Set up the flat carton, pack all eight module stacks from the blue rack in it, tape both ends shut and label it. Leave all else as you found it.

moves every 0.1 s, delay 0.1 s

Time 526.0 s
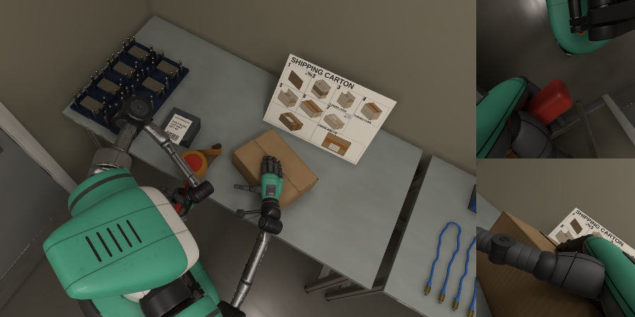C565 R547809376505574567504433574081t619514559i523609623m507611625r489611620l471602603e513813252 L461827359421547540459411522040t516513623i521455621m506462600r490465603l479460603e435758404

Ri498496502m494492502r498498502
Ri493493502m493491503r499498502
Ri492491503m494492503r499496502
Ri492493502m496493503r500495503
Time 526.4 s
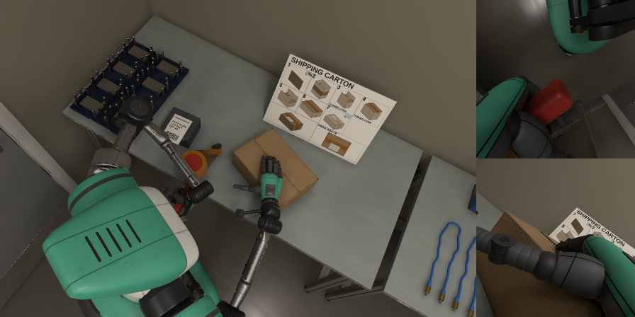C565 R546809376504574567504433574081t619514559i523610623m503611624r487611620l471602603e513813253 L461827359421547540459412522040t516513623i521455621m506462600r490465603l479460603e435757404

Ri494494502m499494504r500498501
Ri497495501m503494503r501499500 Li499499499m500504493r501501496l500496501
Ri501496502m506494502r502500499 Li499501498m500506491r501507491l502500498
Ri506497501m507493500r502500499 Li499504497m500506491r501507491
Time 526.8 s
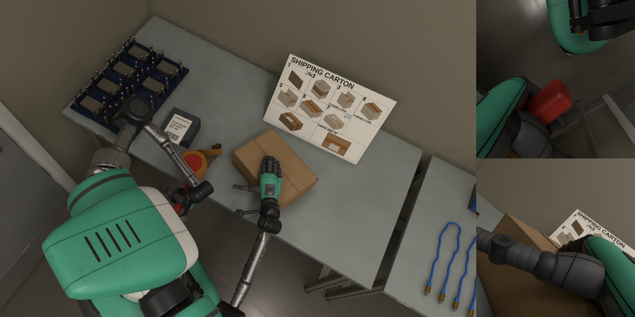C565 R546808376504574567504433574079t619514559i517607623m501610626r487609621l471602603e513813252 L461827358421547540459412522039t516513623i521455621m506463599r490466603l478459604e435757404

Ri507499501m507496500r501501499 Li500506496m500505491r501506491
Ri507499501m505497499r499500500 Li500506496m500504491r501506491l501500500
Ri505496502m502496499r498500500 Li499504497m500503492r501505490l501499500
Ri502496502m498495500r496499501 L500500500500499499500i499502497m500501494r501504492
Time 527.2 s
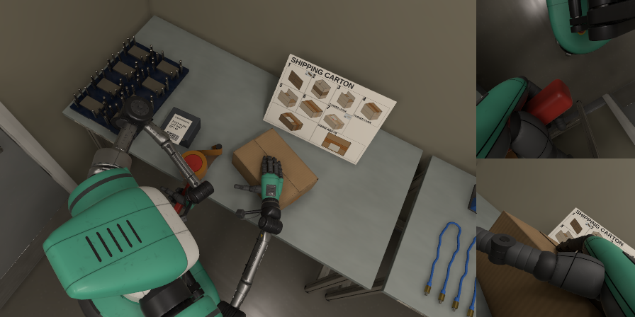C565 R547809376505574567505433574081t619514559i524610623m508611625r489610620l471602603e513813252 L461827358421546540459411521033t516513623i521461616m506471586r491473591l479459602e435758404

Ri499496501m493493501r496498502 Li499502497m500500495r500501494l501500499
Ri496496501m493492502 Lm500499496r500500496
Ri494496501m493491503r499497502
Ri495499500m494493503r502497501
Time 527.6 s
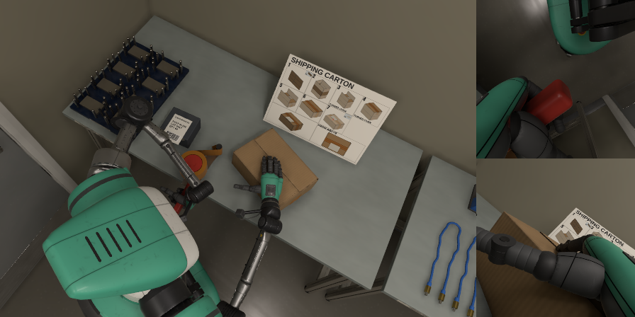C565 R546808376505574567505433574079t619514559i522608623m504610624r484610621l471602603e513813253 L461827358421547539458412521031t515513623i519463613m506471579r492477582l479458602e434757404

Ri497503498m496494503r506498500
Ri500506498m499495503r508501498
Ri503506498m502496502r507503497
Ri507505498m504495501r505504497
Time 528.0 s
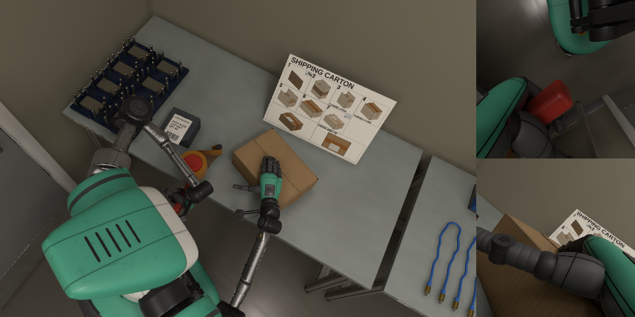C565 R546808376504574567504433574080t619514559i518608623m501610626r489609621l471602603e513813252 L460827358421547539458412521031t515513623i519464613m506471578r492477581l479458602e434758404

Ri505501500m505495500r499501499
Ri501497501m504496500r497500501
Ri498496502m502495500r496499501
Rm500493501r497499501
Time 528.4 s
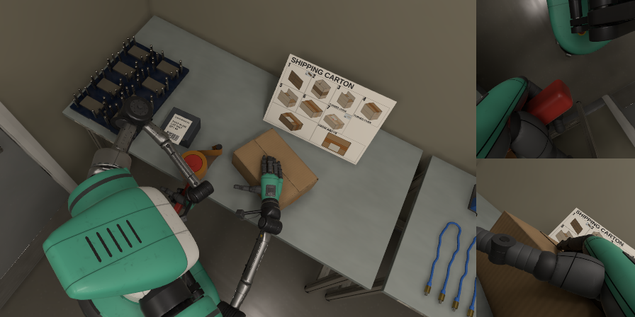C565 R547809376505574567504433574082t619514559i524612622m506612624r490611619l471602603e513813252 L461827358421547539458412521031t515513623i519464613m506471578r492477581l479458602e434758404

Ri497495502m498491501r497498501
Ri496495502m497490502r497497502
Ri496494502m496489503r497496502
Ri497494502m497491503r499496502
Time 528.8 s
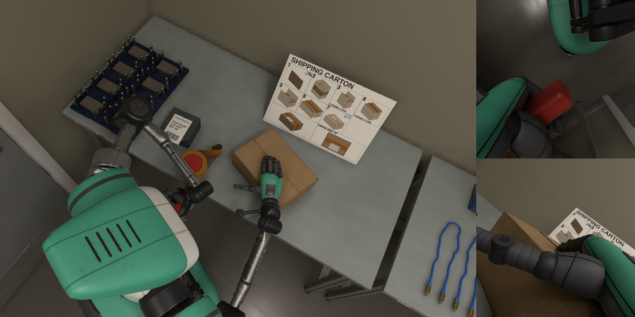C565 R546809376505574567504433574080t619514559i521609623m504610624r486610621l471602603e513813253 L461827358421547539458412521031t515513623i519464613m506471578r492477581l479458602e434757404

Ri499495502m498492503r501497501
Ri502496502m500493503r503499500
Ri504498501m502494502r505501498
Ri505499501m504495502r506503497
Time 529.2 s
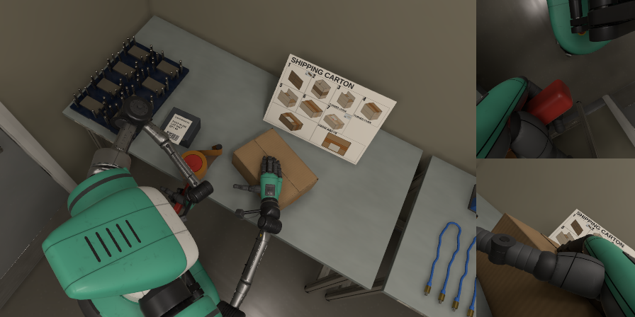C565 R546808376505574567504433574078t619514559i520607624m502609626r486608622l471602603e513813253 L461827358421547539458412521031t515513623i519464613m506471578r492477581l479458602e434757404

Ri505501500m504496501r504503497
Ri504502500m504496500r499502500
Ri501501499m502497499r496500501
Ri497500500m499497499
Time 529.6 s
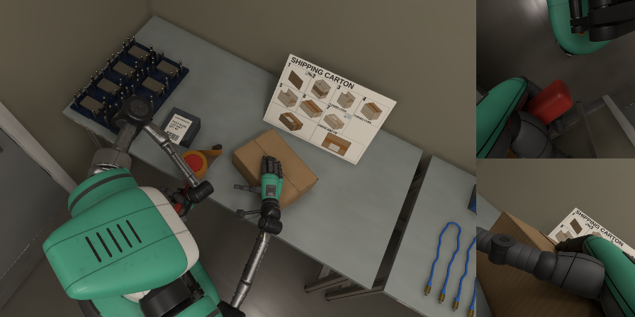C565 R547809376505574567505433574081t619514559i525610623m506611625r490611619l471602603e513813252 L461827358421547539458412521031t515513623i519464613m506471578r492477581l479458602e434758404

Ri493497501m497495500
Ri492495502m495493502r498498502
Ri492494502m495491503r498496502
Ri496494502m496492503r499495503
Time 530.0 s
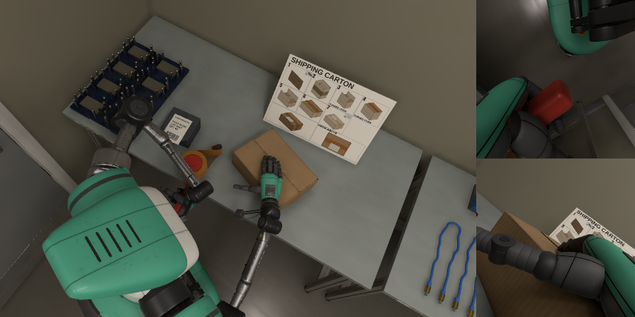C565 R546809376505574567504433574081t619514559i519610622m503611624r486611621l471602603e513813253 L461827358421547539458412521031t515513623i519464613m506471578r492477581l479458602e434757404

Ri500494502m498493503r501495502
Ri506495502m501493503r503496501
Ri507497502m503494503r504499499
Ri507499501m505495502r505502498 L501499501
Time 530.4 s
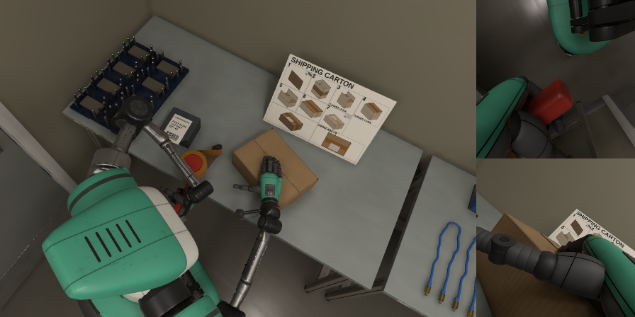C565 R546808376505574567504433574078t619514559i519606624m503609626r487608622l471602603e513813253 L461827358421547539458412521031t515513623i519464613m506471578r492477581l479458602e434757404

Ri508503499m504496501r503504497 L501495501
Ri506502499m502496499r500504497 L501489501
Ri502503499m500498499r497501500 L500483501i500502497m500498497r500499496
Ri496503499m497498499r497499501 L501478500e498488501
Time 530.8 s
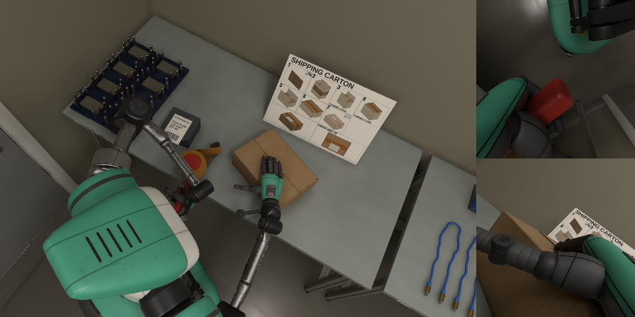C565 R547809376505574567505433574081t619514559i526609623m506611625r491611619l471602603e513813252 L461825358421547540458412521031t515513623i519464613m506471578r492477581l479458602e434757404

Ri493504498m495495500r498498502 L500475500i500502497m500498497r500499496
Ri492500499m495493501 L500474499i500502497m499498496r500499496
Ri495497501m495491503r499497502 L504475500500497496500i500502497
Ri500497502m497492504r500495503 L511474501498493492500i500502497l499502499
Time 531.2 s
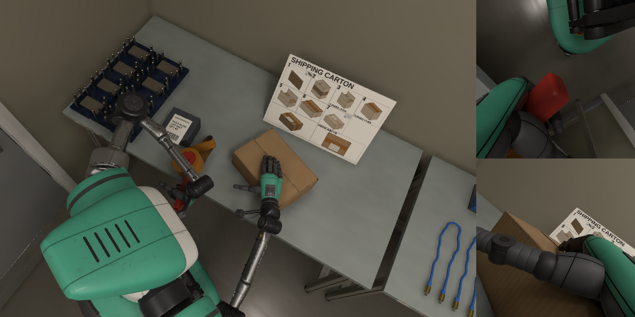C565 R546809376504574567504433574083t619514559i520612621m503612623r487611620l471602603e513812252 L461816358421547539458412522031t515513623i519466609m506468575r492475577l480457602e432752405

Ri503497502m499494504r500494503 L522475500497490489500i500501497
Ri503498501m501493504r501495502 L533475498497488488500
Ri503498501m503493503r502496500 L540476496497488488500
Ri503498501m504492501r503500499 L543477495496489488500
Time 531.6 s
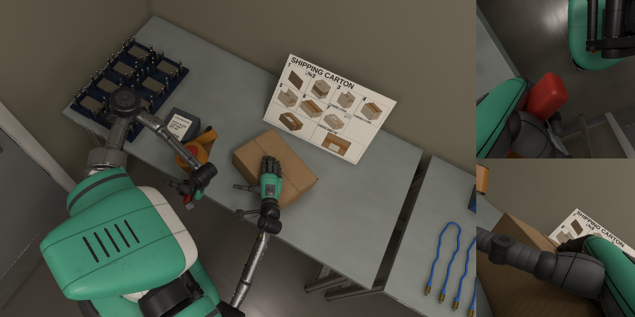C565 R546808376505574567504433574080t619514559i521609623m503610626r487609622l471602603e513812252 L471805357425561524442421519030t515513623i519468605m505468575r492475576l479457602e429748406

Rm504494500r502503497 L541477494496489487500e510489500
Ri501497501m503497499 L536476495496488487500
Ri499497501m501496499r499503498 L533475496496487487500
Ri497496502m499494500r498500500 L532475497496487487500
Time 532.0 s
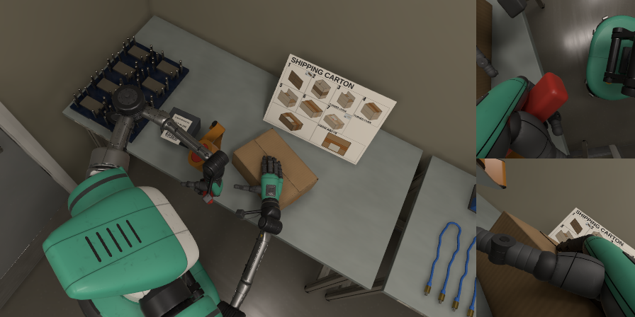C565 R547809376505574567505433574081t619514559i523610623m506612624r489611619l471602603e513813252 L487796354434575507427434514030t515513623i519468605m505468575r492475576l479457602e433744405

Ri495495502m497493501r498499501 L532476496496488487500
Ri495495502m496491503r499498502 L532476495496488487500
Ri496493502m496492503 L533475494496488487500
Rm498493503 L534475493495488488500
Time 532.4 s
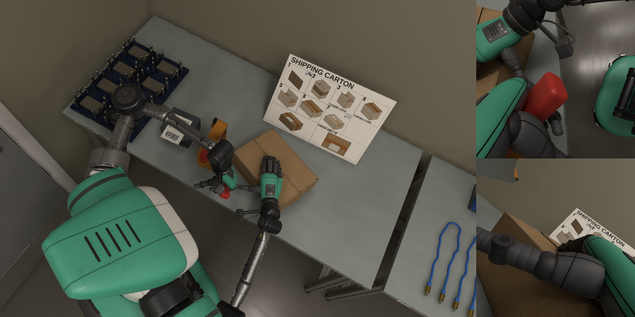C565 R546809376504574567504433574080t619514559i520609623m503611624r487611620l471602603e513813253 L499788352447584492415447506030t515513623i519468605m505468575r492475576l479457602e434742405

Ri500495502m500493503 L535475493495488488500
Ri503499501m502494503 L536475494495488488500i500501496e509492498
Ri506503499m504495502 L536474494495489487500
Ri507504498m504495501 L536473495495489487500i500501496
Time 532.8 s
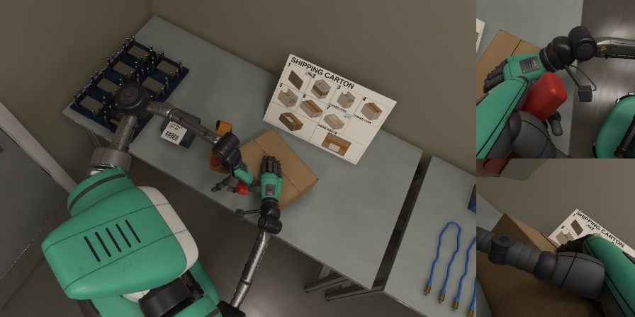C565 R546808376505574567504433574079t619514559i521608623m503610626r487610621l471602603e513813252 L516776348467591474407464493030t515513623i519469602m505468574r492475576l479457602e438740404

Ri506505498m504495500 L537473494495488488500i500501496
Ri503505498m502496500 L537473494494488488500i500501496
Ri498506498m499496500 L537474495494489487500i500501496
Ri495500500m497494500r500498500 L534475495495490487500
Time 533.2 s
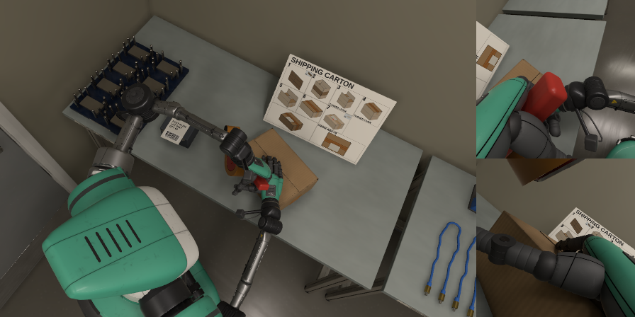C565 R547809376505574567505433574083t619514559i527612622m506612624r487611621l471602603e513813252 L533766344488592461404480481029t515513623i519470597m505468574r492475576l479457602e443738403

Ri495497502m495492501 L523482497497493492500
Ri498496502m495490502r500496501 L510492499499497497500
Ri499497501m495489503r501496501 L502498501501499499500
Ri500495502m496491503r501496502
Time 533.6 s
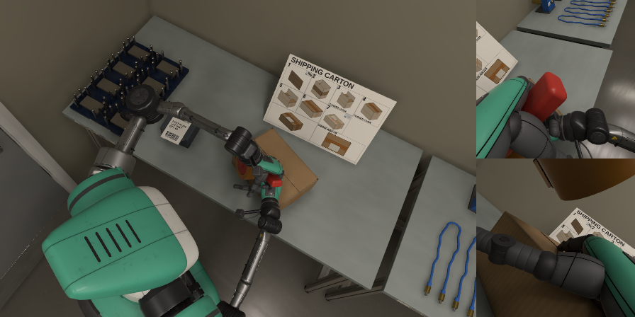C565 R546809376505574567504433574082t619514559i521611622m503611624r487610620l471602603e513813252 L541760343501590456404488474029t515513623i519470596m505468574r492475576l479457602e447738402

Ri500495502m498492503r502497502
Ri500495502m501493503r502498502 L500500500502500501500
Ri500494502m503493503r502499501
Ri501494502m504493502r502500500 L506495500501498499500
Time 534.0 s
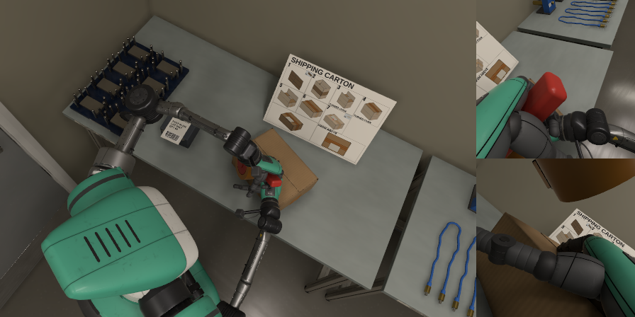C565 R546808376505574567504433574080t619514559i521609623m503610625r488609622l471602603e513813252 L541760343502590456404489473029t515513623i519470596m505468574r492475576l479457602e446738402

Rm504493501r501501498 L519485498498495495500e509493496
Rr499504497 L531476495496492490500
Ri498495502m501495500r497505497 L537472493495490488500
Ri497495502m500495500r498501499 L538472492494490488500
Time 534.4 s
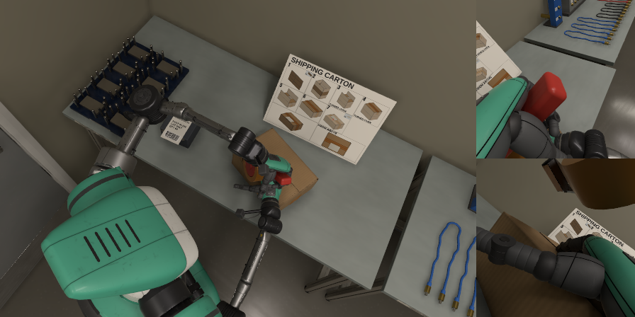C565 R546808376505574567505433574079t619514559i523608623m506610625r488611620l471602603e513812252 L550754341514587452406496466029t515513623i519470596m505468574r492475576l479457602e450736400

Ri496495502m498495500r499498501 L537472492493490488500
Ri496495502m497494501 L536472493493490487500e517495491
Rm497493501 L535473493493490487500i500500496
Ri498496501m498492502 L534474492493490487500
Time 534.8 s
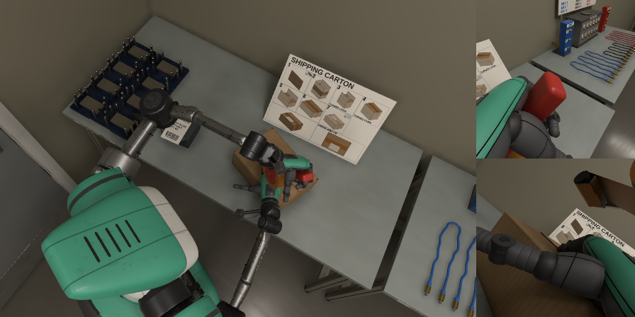C565 R546809376504574567504433574080t619514559i520608623m503611624r487610620l471602603e513812252 L566742338536577447412508453029t515513623i519470595m505468574r492475575l478458602e458735397

Ri500496502m499491503 L533474492492490487500i500500496l500500499
Ri502497501m500492503 L533475493491490487500i500500496
Ri504495502m501492503 L532477493491490488500i500500496e519500486
Ri504497501m502492503 L531482494491490488500i500500496l500500499
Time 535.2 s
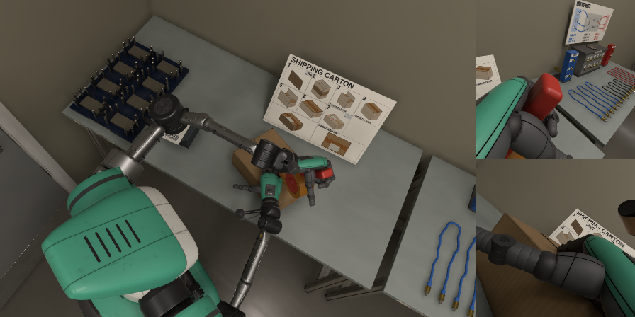C565 R546808376504574567504433574079t619514559i521608623m503610625r487610620l471602603e513813252 L580731335556561444422516440029t515513623i519470589m505468573r492475575l478458601e465735392

Ri504498501m502492502 L529488495491490488500
Ri503501500m502493501 L527494496489490489500i500500496
Ri501505498m500494500 L525498498488491490500m500499498e517516487
Ri498505498m499495500 L523501500487491491500i500499496l500500499
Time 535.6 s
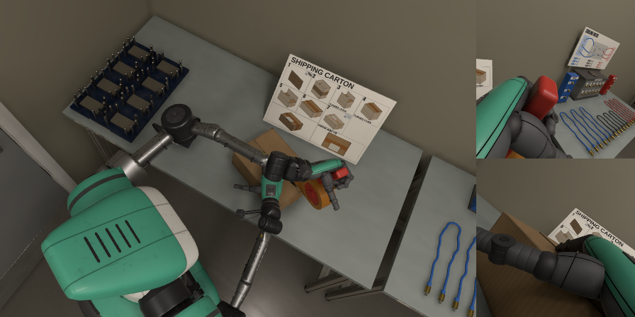C565 R547808376505574567505433574080t619514559i524609623m506610625r487610620l471602603e513812252 L593726332571543444433518428029t515513623i519470585m505467573r492475574l478458600e473738386

Ri495504498m497495500 L521505500487491491500i500499496m499499497r500500499
Ri494500500m497493501r501499501 L519505500485491491500r500500498e514521484
Ri498497501m497491502 L516508500485491491500i500499497r500500498
Ri501496502m498491502r501499501l499500500 L514510499488493492500i500499497
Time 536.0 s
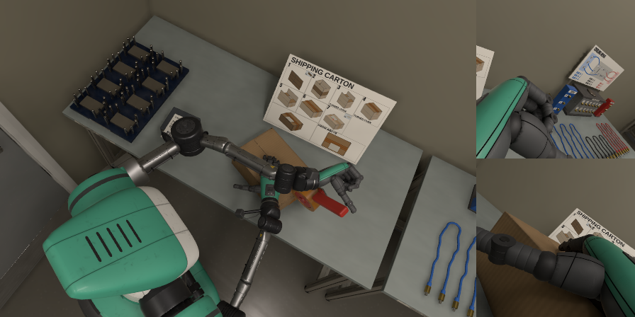C565 R546809376505575566504433575082t619514559i519612621m503610624r487610621l471603603e513813253 L602727332582522447444510417030t515513623i519469580m504466570r492475573l478458599e480746380

Ri503498501m499491503 L512517497494495496500i500499497
Ri503496502m501492503l500501500 L509522497i500499497
Ri504495502m502492503l501502499 L505525497501499501500i500499497e501509497
Ri504495502m503492503 L503526498i500498497
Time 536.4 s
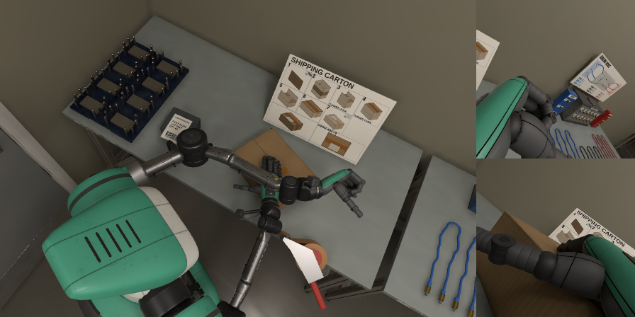C565 R546809376505574567504433574080t619514559i521609623m503610625r488610621l471602603e513813253 L606734331586514451450506414031t515513623i519468576m504466570r492475573l478458599e483754375

Ri503494502m502491503l501501500 L501526498501500501500i500498497
Ri501494502m501491502 L501527498501500501500i500498497
Ri498495502m499491501 L501526498i500498497
Ri496495502m498493501 L501524498501500501500i501498497e498510499
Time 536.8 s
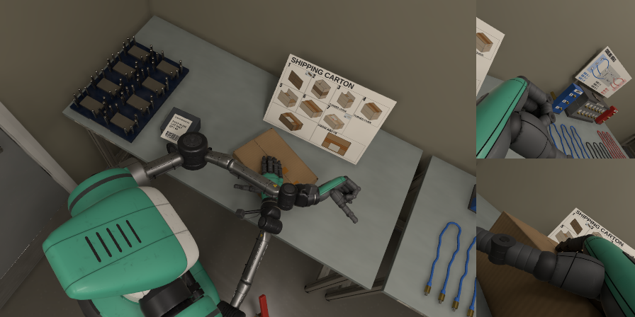C565 R547808376505574567505433574080t619514559i524608623m506610626r488609621l471603603e513813253 L607743330586515451450507414032t515513623i519466573m504466570r492475572l478458599e483759374

Ri494495502m497494500l501500500 L500520498i501498497
Ri494495501m497494500 L500513499i501498497
Ri495497501m498495500 L500507499i500498497
Ri498498501m500496500 Li500498497
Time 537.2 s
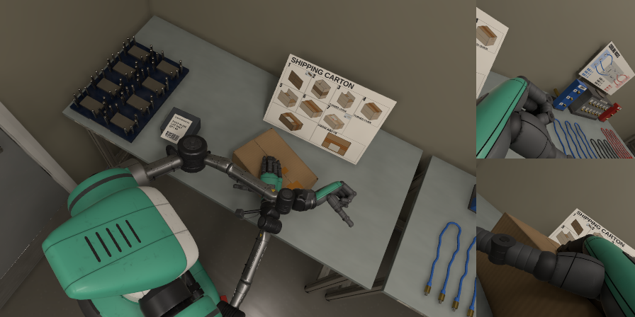C565 R546808376504574567504433574079t619514559i519607623m502609625r488609621l471603602e513813253 L606752329586516451450507414033t515513623i520463568m504466570r492475572l478458599e482763373

Ri501500500m502496501 Li500498498
Ri504501500m504496502 Li500498498
Ri506499501m505495503 Li500498498
Ri506497501m505494503r499500499 L500498501i500498498
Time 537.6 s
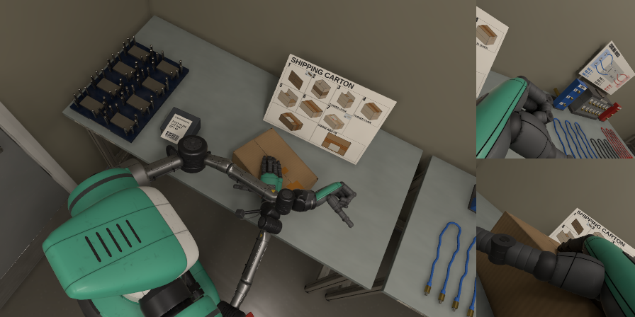C565 R546809376504574567504433574081t619514559i521610622m504611624r488610621l471603603e513813253 L607752329586517451450507414035t515513623i520460565m504466570r492475572l478458599e482763373

Ri504496502m503492503 L498487502
Ri500495502m500490502 L496474504e500485506
Ri496495502m497489502 L493463508
Ri493495502m495490501 L489459513499500499500
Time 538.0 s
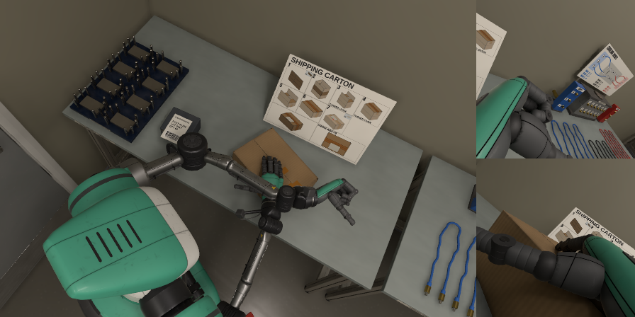C565 R547809376505574567505433574080t619514559i525609623m507611625r487609620l471603603e513813253 L606745330586516451450507414036t515513623i520459564m504466570r492475572l478458599e482760374

Ri493494502m494491501 L484459518e490481517
Ri493495501m495492501 L481462520499500499500
Ri496496501m497492501 L478467525498500498500
Ri499498501m501493501 L475473528e477491524
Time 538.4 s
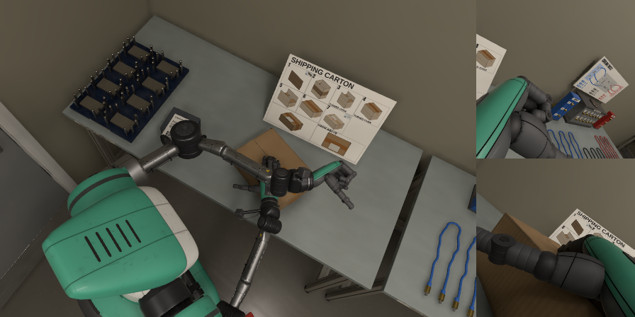C565 R546808376504574567504433574079t619514559i518607623m501609625r487610620l471603603e513813253 L598728337586514451450507414036t515513623i520459564m504466570r492475572l478458599e478753381

Ri503500501m504494501 L472478531498501499500
Ri507501500m507495501 L470481532498501499500e469494525
Ri508500500m507495501 L469487532498500499500
Ri507502499m506494501 L469490533498500498500e465499523
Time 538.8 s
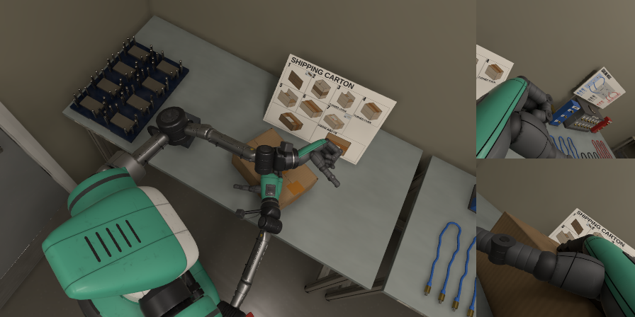C565 R546809376504574567504433574080t619514559i521609623m504610625r487610620l471603603e513813253 L588721348586512451450505414036t515513623i520459564m504466570r492475572l478458599e468750391

Ri504503499m503494501 L468496533498500498500
Ri500505498m499493502 L467499535
Ri495505498m495491503 L466500534498501499500e457503517
Ri492502499m493490503 L465501533498501499500
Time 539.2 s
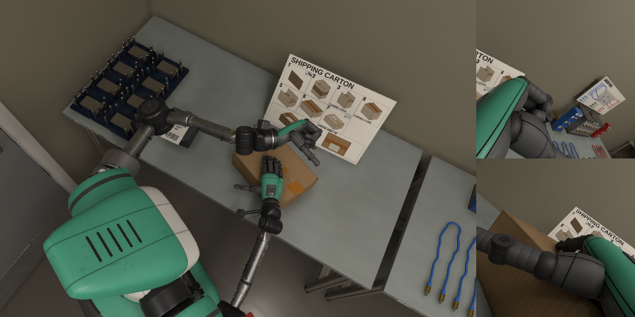C565 R547809376505574567505433574082t619514559i526611622m508611624r487610620l471603603e513813253 L575718362587508451450504413036t515513623i520459564m504466570r492475572l478458599e453751400

Ri495497501m493490503 L465500532498500499500
Ri500496502m494490502 L466502533499500499500e454499509
Rm497489502 L467502533499500499500
Rm500489502 L466503533499500499500
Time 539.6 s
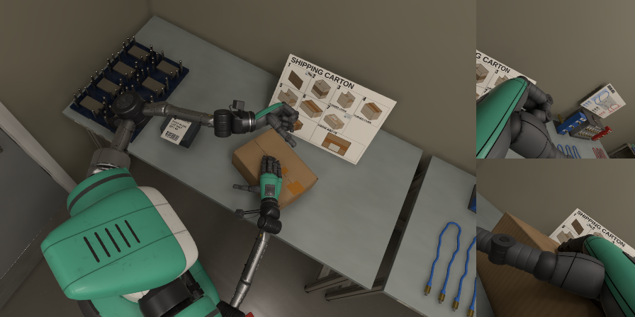C565 R546809376504574567504433574081t619514559i520611622m501610625r487610620l471603603e513813252 L560718376587506451450503413036t515513623i520459564m504466570r492475572l478458599e434752405

Ri501498501m503489502 L465503532498501499500
Ri501497501m505489501 L465503532
Ri501496501m506489501 L466502533499500499500
Ri500496501m505490501 L466502533499500499500
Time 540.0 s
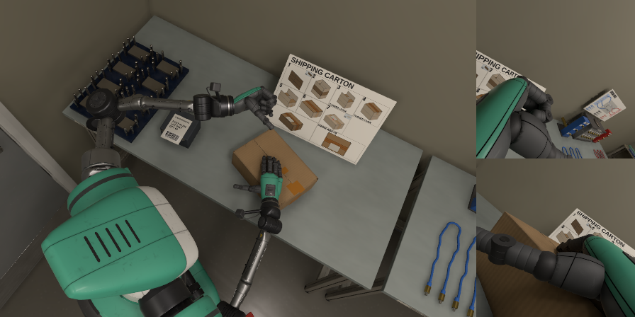C565 R546809376505574567504433574080t619514559i522609623m504609625r487610620l471603603e513813252 L543719391587503450450502413036t515513623i520459564m504466570r492475572l478458599e414750405

Ri499495502 L466503532
Ri497495502m501491502 L467504531499500499500
Ri496495502m499491503 L473504525
Ri495495502m496492503 L480503517
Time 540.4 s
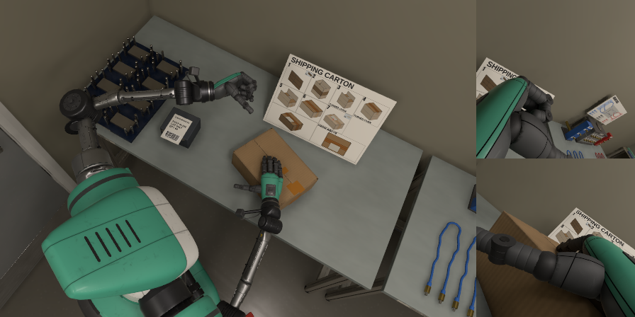C565 R546809376505574567505433574079t619514559i522609623m506609625r487610620l471603603e513813253 L529720404587501451451501413036t515513623i520459564m504466570r492475572l478458599e397746401

Rm496493503 L490501508
Rm496493502
Ri500496502m498494502
Ri503496502m500494501
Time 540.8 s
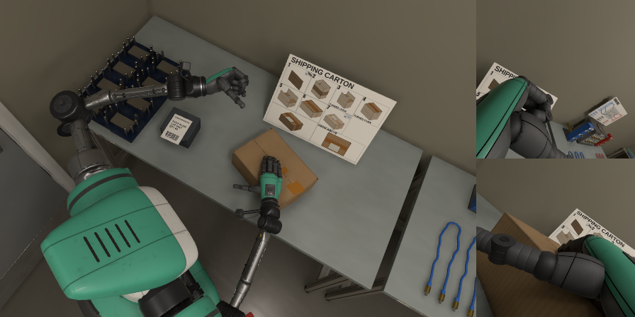C565 R546808376504574567504433574079t619514559i519608623m502610626r487610620l471603603e513813253 L525720407587501450450501413036t515513623i520459564m504466570r492475572l478458599e391744398

Ri505496502m502494500
Ri507497501m503496499
Ri506498501m503496499 L502501500
Rm502496500
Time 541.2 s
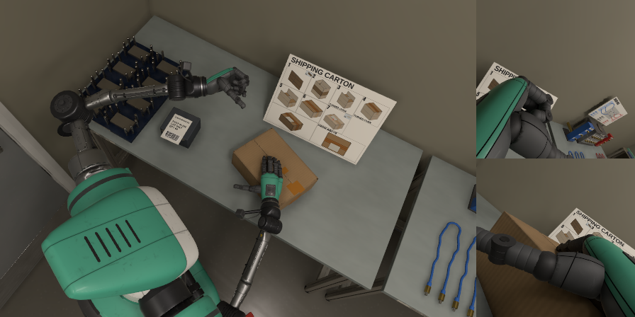C565 R546809376505574567504433574080t619514559i522608623m504610625r487610620l471603603e513813252 L525720407587501450450501413036t515513623i520459564m504466570r492475572l478458599e391744398

Ri502499500m500496501
Ri499498501m498495503 L500501501
Ri496499501m496494504
Ri494501499m495494503 Lt500497501i500501502m500500504r500499503l499497502
Ri494499500m495492503 Lt499488502i500501531m501481540r497476537l493463512
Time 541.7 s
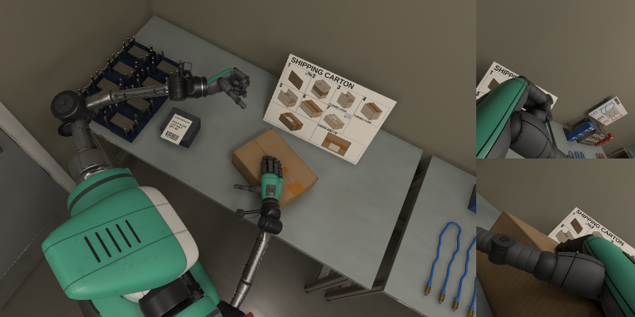C565 R546809376504574567505433574081t619514559i523609623m505611625r487610620l471603603e513813252 L526721407587501450450501413036t515513623i520459564m504466570r492475572l478458599e391744398

Ri495498501m497491502 Lt500491501i501476556m501444554r494430549l493450508
Ri500496502m499490501 Lt500499500i502449557m500440545r496434540l496450499
Ri504498501m501492501 Lt501507499i502442532m499451518r499450514l498472493
Ri507499501m503494500 Li499458506m499479502r501476499l502488495
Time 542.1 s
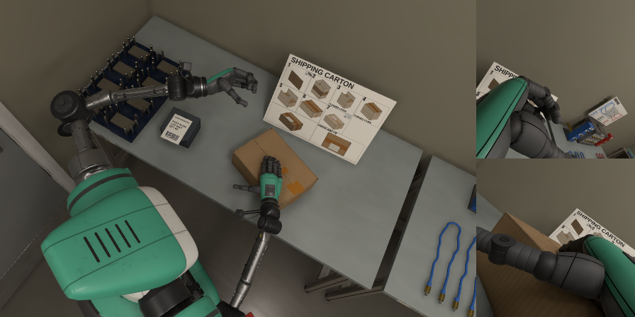C565 R546809376504574567504433574080t619514559i517609623m502610626r487610620l471603603e513813252 L525721407587501450450501413059t515504624i521439620m505422624r487419623l471411609e391744398

Ri507499501m504494500 Lt500504499i499482497m499485499r500486498l502495497
Ri507498501m504493500 Lt500502499i499490497r500491498l502496498
Ri505496502 Ll500498499
Ri502495502m501492502 Lm500498500l499498499
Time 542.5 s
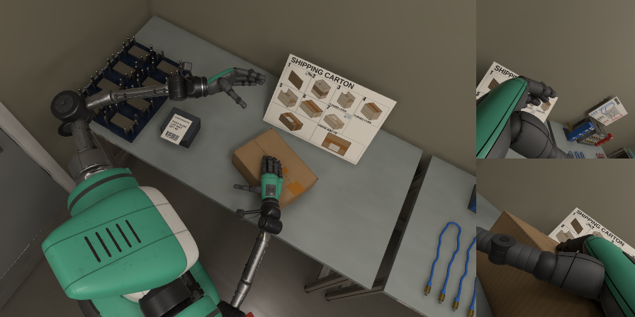C565 R547809376505574567505433574081t619514559i524610623m506611624r487610620l471603603e513813252 L526721407587501450450501413096t515511623i521397625m504396625r487395621l472397603e391744398

Ri498494502m498492503
Ri494493502m496494503
Ri492493502m494494503
Ri493494502m494494503
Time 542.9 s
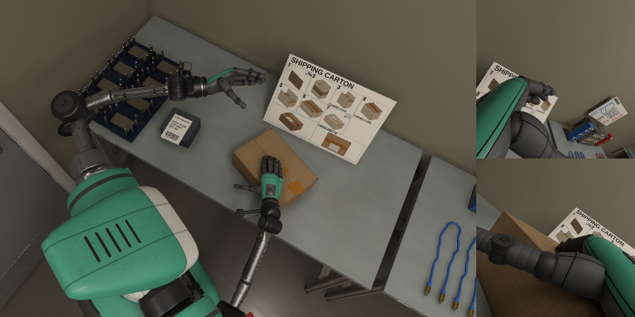C565 R546809376504574567505433574080t619514559i522609623m504610625r487610620l471603603e513813253 L525721407587501450450501413096t516512623i521394624m504394625r488393621l472395602e391744398

Ri494494502 L501500500
Ri498494502m499493502
Ri502496502m503493501
Ri507498501m506496500
Ri507499501m507499499
